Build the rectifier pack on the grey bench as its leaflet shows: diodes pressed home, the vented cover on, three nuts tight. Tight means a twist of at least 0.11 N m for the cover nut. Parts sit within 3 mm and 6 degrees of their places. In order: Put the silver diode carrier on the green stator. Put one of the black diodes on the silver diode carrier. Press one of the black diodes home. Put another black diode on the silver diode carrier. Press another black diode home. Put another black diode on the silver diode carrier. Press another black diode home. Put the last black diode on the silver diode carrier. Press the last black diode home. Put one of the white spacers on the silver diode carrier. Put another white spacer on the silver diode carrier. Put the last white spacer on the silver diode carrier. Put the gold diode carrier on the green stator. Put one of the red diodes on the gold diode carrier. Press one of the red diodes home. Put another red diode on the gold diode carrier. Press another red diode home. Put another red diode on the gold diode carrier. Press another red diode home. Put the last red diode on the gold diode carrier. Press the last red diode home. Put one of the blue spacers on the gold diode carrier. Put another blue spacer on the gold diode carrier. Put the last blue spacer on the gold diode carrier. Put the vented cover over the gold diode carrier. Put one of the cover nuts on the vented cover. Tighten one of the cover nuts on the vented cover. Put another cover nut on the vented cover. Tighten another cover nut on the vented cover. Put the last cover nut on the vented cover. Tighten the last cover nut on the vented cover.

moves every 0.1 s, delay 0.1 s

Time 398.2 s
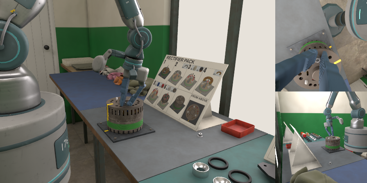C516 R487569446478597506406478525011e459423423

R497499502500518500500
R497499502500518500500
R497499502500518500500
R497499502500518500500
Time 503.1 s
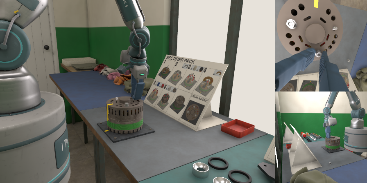C516 R498568471492597525470474592016e459425429

R497499499500482500500
R497499499500482500500
R497499499500481500500
R498499499500481500500
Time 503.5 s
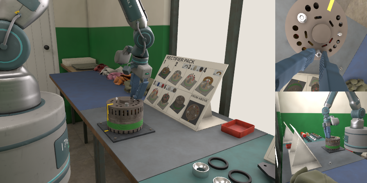C516 R497568471486597522446474580016e461426430

R498498498500482500500
R497499498499482500500
R497499498500482500500
R497499498500482500500
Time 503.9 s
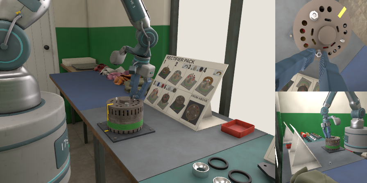C516 R496568471481597517426474562016e462428431

R497498498500482500500
R497498498499481500500
R498499498499481500500
R498499498500482500500
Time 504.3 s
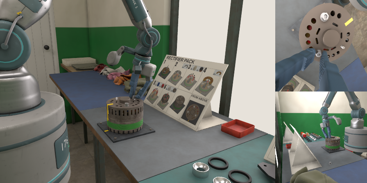C516 R495568470477597510412474539016e462429433

R497499498500482500500
R497499497500482500500
R497499497500482500500
R498499497500481500500
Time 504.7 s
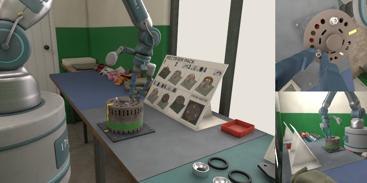C516 R495568470475597504404475514016e463430435

R499499498500481500500
R498499498500482500500
R498499497499482500500
R498499496499482499500
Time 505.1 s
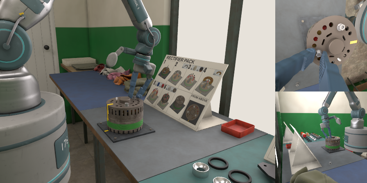C516 R494568469474597497404474487016e462431437

R499499497500482500500
R499499497500482500500
R499499497500485500500
R499499498500489500500
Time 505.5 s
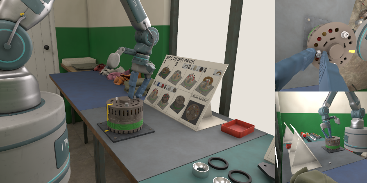C516 R494568468476597489411474461016e462431439

R499498499500494500500
hold
R499499499
hold
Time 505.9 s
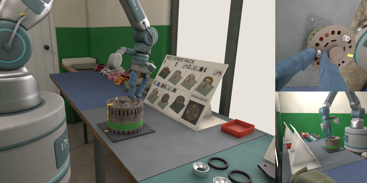C516 R494568468478597487416474452016e461431440

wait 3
R499499500500500499493
hold
R499498500
R499498499
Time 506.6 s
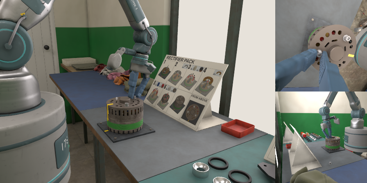C516 R494569468478597487416475452012e461431440

hold
R499498499501500500497
R499498499501501500497
R499498499500504500497
R499498500500509500497
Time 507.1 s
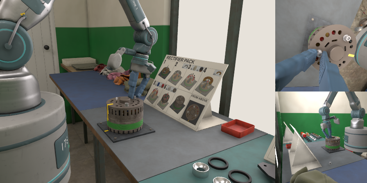C516 R494569468478597488415475453012e461431440

R499498500500514500497
R499498501500517500500
R499498501500518500500
R499498501500519500500
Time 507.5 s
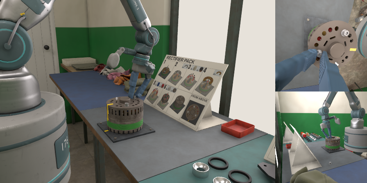C516 R494569469476597492408474472012e462431439

R500498501500519500500
R500498501500519500500
R500498501501519499500
R500498501501519499500
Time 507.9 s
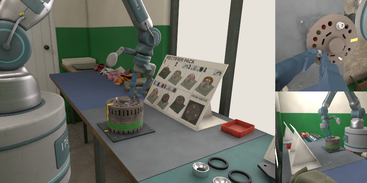C516 R495569470474597499403474499012e463431437

R500498501500519500500
R500498501500519500497
R500498501500519500500
R500498501500518500500
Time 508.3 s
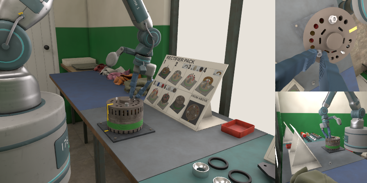C516 R495569470476597507407475526012e463430435

R500498500500518500500
R501498500500519500500
R501498500500519500500
R501498500500519500500
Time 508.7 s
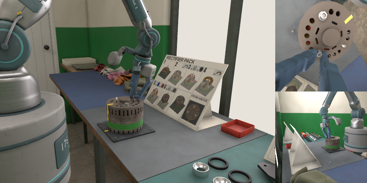C516 R496569471478597513418475551012e462429433

R501498500500519500500
R501498500500519500500
R501498500500518500500
R501498500500518500500
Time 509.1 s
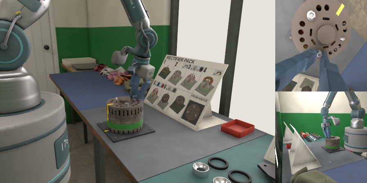C516 R497569471483597519435474572012e462428431

R501498500500519500500
R501498499500519500500
R501498499500519499500
R501498499500519500500
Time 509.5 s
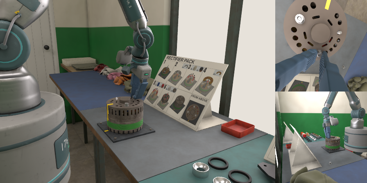C516 R498569471489597523458474587011e460426430

R501498499500518500500
R501498499500518500500
R501498499500519500500
R501498499500518500500
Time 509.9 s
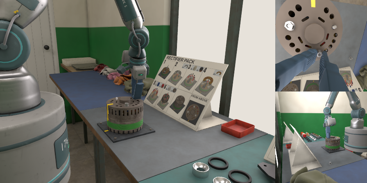C516 R499569470496597525483474595012e459425429

R501498499500515500500
R501498499500511500500
R500498499500506500500
hold
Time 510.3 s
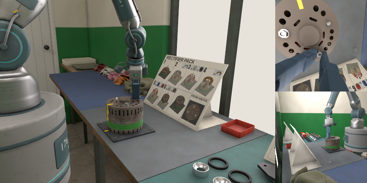C516 R499569470501597526503474597012e457424429

hold
R500498500500500500505
hold
hold
R499498500
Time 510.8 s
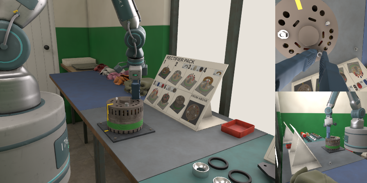C516 R499568470501597526504474597015e457424429

hold
R499499499501499500500
R499499499501495500500
R498499499500491500500
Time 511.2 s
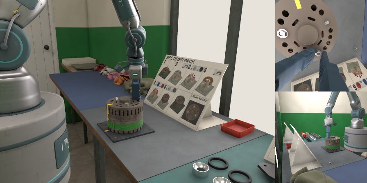C516 R499568470501597526503474596017e457424429

R498499500500487499500
R497499500500483500500
R497498500500481500500
R497498499500481500500
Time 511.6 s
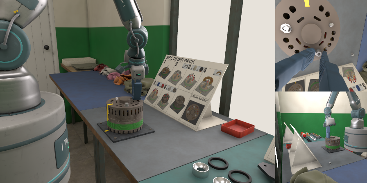C516 R499568471497597526485474595017e458425429

R497498499500482500500
R497499499500482500500
R497499499500481500500
R497499500500481500500
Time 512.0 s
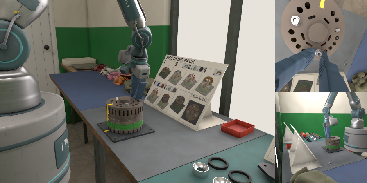C516 R498568471490597524460474588017e460426429

R497499499500482500500
R497499499500482500500
R497498499500482500500
R497499499500482500500
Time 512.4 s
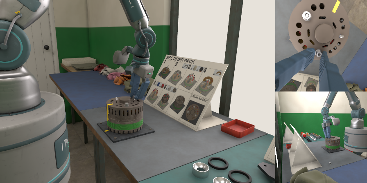C516 R497568471484597520440474575017e461427431

R497499498500482500500
R497499498500481500500
R497498498500481500500
R497498498500482500500
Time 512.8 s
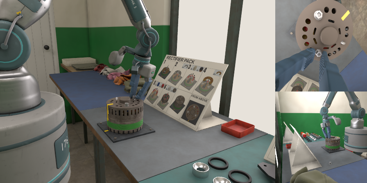C516 R496568471479597515419474553017e462428432

R497499498500482500500
R497499498499482500500
R498499498499482500500
R498499497500481500500
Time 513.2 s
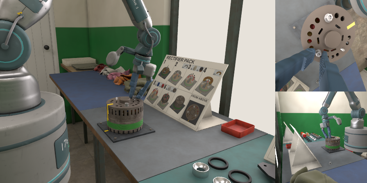C516 R495568470476597509409474532017e463430434

R498499497500481500500
R498499497500482500500
R498499497500482500500
R498499497500482500500
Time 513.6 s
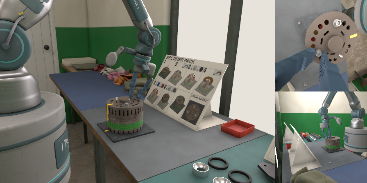C516 R495568470474597501403474503017e463431436

R498499497500482500500
R498499497500482499500
R498499497500481499500
R499498497500482500500
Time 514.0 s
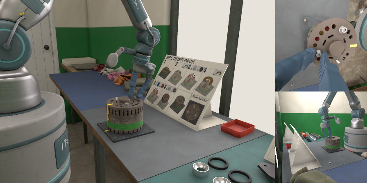C516 R494568469475597494406475477017e462431438

R499498497500485500500
R499499497500489500500
R499499498499494500500
hold
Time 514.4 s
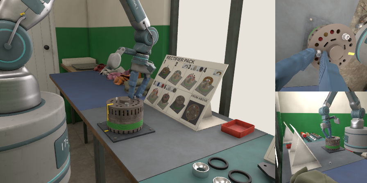C516 R494568468477597489414475456017e461431439

hold
hold
R499500500
R499500501501500499493
hold
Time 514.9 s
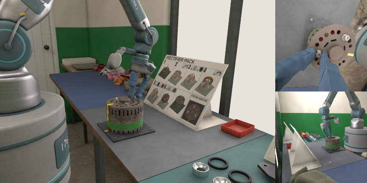C516 R494568468477597488415474455017e462432440

hold
R499499499500500500496
hold
hold
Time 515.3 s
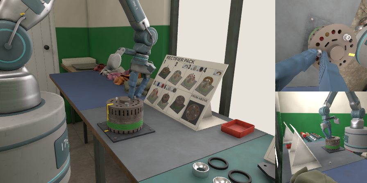C516 R494569469478597488415475454012e461431440

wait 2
R499499499500501500500
R499499499500504500500
R499499500500509500500
R499499500500514500500
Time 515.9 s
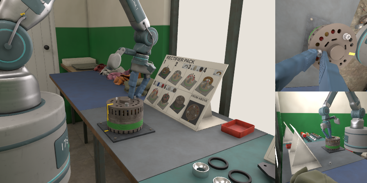C516 R494569469477597489413475458011e462432440

R500499501500517500500
R500499501501518500500
R500499501501518500500
R500499501500519500500
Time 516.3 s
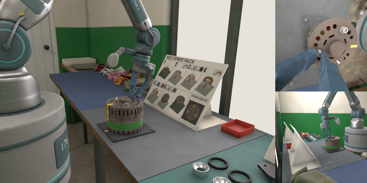C516 R494569469475597495405474481011e463431438

R500499501500519500500
R500499501500518500500
R500499501500518500500
R500499501500519499500
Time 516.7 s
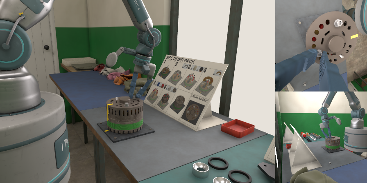C516 R495569470474597502404474508011e463431436

R500499501500519499500
R500498501500518500500
R500498501501518500500
R500498500501518500500
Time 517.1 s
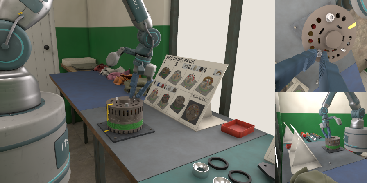C516 R496569470476597509409474534011e463430434

R500498500500519500500
R500498500500519500500
R500498500500518500500
R500498500500518500500
